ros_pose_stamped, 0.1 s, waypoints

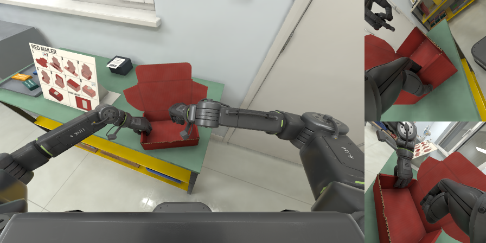R 451 32 912, 17 17 -97, 69 69 23, 0, tips 17 37 67, 14 40 104, 5 37 63, -8 34 56, -19 32 50. L 457 178 799, 9 0 -100, -14 99 -2, 9, tips 13 -27 104, 18 -48 105, 3 -49 105, -10 -49 102, -23 -50 92. Base. Head 0 54. Camera 126 1 1362, 58 0 -81, 0 -100 0
right_pose: {position: {x: 0.4508, y: 0.0320, z: 0.9121}, orientation: {x: 0.380, y: 0.917, z: 0.109, w: 0.045}}
right_gripper: {position: 0.0000}
right_thumb: {thumb_x: 0.0173, thumb_y: 0.0372, thumb_z: 0.0674}
right_index: {index_x: 0.0144, index_y: 0.0404, index_z: 0.1042}
right_middle: {middle_x: 0.0050, middle_y: 0.0367, middle_z: 0.0626}
right_ring: {ring_x: -0.0084, ring_y: 0.0336, ring_z: 0.0557}
right_little: {little_x: -0.0186, little_y: 0.0323, little_z: 0.0500}
left_pose: {position: {x: 0.4566, y: 0.1784, z: 0.7990}, orientation: {x: -0.069, y: 0.997, z: -0.004, w: 0.045}}
left_gripper: {position: 0.0090}
left_thumb: {thumb_x: 0.0130, thumb_y: -0.0269, thumb_z: 0.1043}
left_index: {index_x: 0.0175, index_y: -0.0483, index_z: 0.1052}
left_middle: {middle_x: 0.0029, middle_y: -0.0486, middle_z: 0.1049}
left_ring: {ring_x: -0.0101, ring_y: -0.0488, ring_z: 0.1019}
left_little: {little_x: -0.0230, little_y: -0.0502, little_z: 0.0920}
base: {forward: 0.0000, left: 0.0000, turn_left: 0.000}
head: {pan: -0.001, tilt: 0.949}

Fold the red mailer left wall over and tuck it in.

right_pose: {position: {x: 0.4508, y: 0.0323, z: 0.9125}, orientation: {x: 0.378, y: 0.917, z: 0.115, w: 0.049}}
right_thumb: {thumb_x: 0.0174, thumb_y: 0.0375, thumb_z: 0.0677}
right_index: {index_x: 0.0147, index_y: 0.0407, index_z: 0.1049}
right_middle: {middle_x: 0.0050, middle_y: 0.0365, middle_z: 0.0631}
right_ring: {ring_x: -0.0084, ring_y: 0.0335, ring_z: 0.0559}
right_little: {little_x: -0.0187, little_y: 0.0326, little_z: 0.0505}
left_pose: {position: {x: 0.4567, y: 0.1780, z: 0.7997}, orientation: {x: -0.069, y: 0.997, z: -0.005, w: 0.045}}
left_gripper: {position: 0.0000}
left_thumb: {thumb_x: 0.0126, thumb_y: -0.0311, thumb_z: 0.1036}
left_index: {index_x: 0.0176, index_y: -0.0466, index_z: 0.1054}
left_middle: {middle_x: 0.0029, middle_y: -0.0466, middle_z: 0.1049}
left_ring: {ring_x: -0.0111, ring_y: -0.0482, ring_z: 0.1021}
left_little: {little_x: -0.0227, little_y: -0.0499, little_z: 0.0919}
head: {pan: -0.003, tilt: 0.948}
